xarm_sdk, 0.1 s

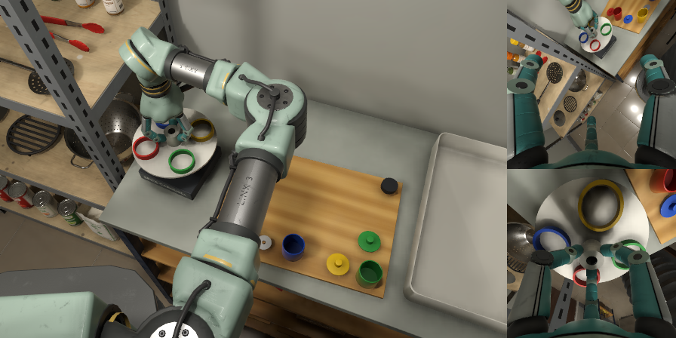R 560 -132 986, 0 -1 -100, -100 4 0, 29, tips 0 -22 146, 20 12 146, -20 12 146. L 373 136 1263, 46 -51 -73, -80 -60 -8, 142, tips 0 82 147, 71 -41 147, -71 -41 147. Base. Camera -30 -308 1784, 52 0 -86, -5 -100 -3
right.set_servo_cartesian([560.0, -131.8, 986.5, -179.9, -0.4, -92.3])
right.set_gripper_position(176)
right.move_thumb(0.0, -22.2, 145.7)
right.move_index(19.9, 11.5, 145.9)
right.move_middle(-19.9, 11.7, 145.7)
left.set_servo_cartesian([373.1, 135.6, 1262.6, -173.7, -42.5, -57.2])
left.set_gripper_position(850)
left.move_thumb(0.0, 82.0, 146.6)
left.move_index(71.1, -41.0, 146.5)
left.move_middle(-71.1, -41.1, 146.5)
base.move(0.0, 0.0, 0.0)

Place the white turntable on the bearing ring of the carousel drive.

right.set_servo_cartesian([559.2, -131.4, 981.2, -180.4, -0.2, -94.1])
right.set_gripper_position(90)
right.move_thumb(0.0, -5.6, 137.9)
right.move_index(-1.9, 0.3, 133.9)
right.move_middle(0.5, -0.7, 134.0)
left.set_servo_cartesian([372.9, 135.6, 1262.6, -173.6, -42.6, -57.3])
base.move(0.1, 0.1, 0.0)
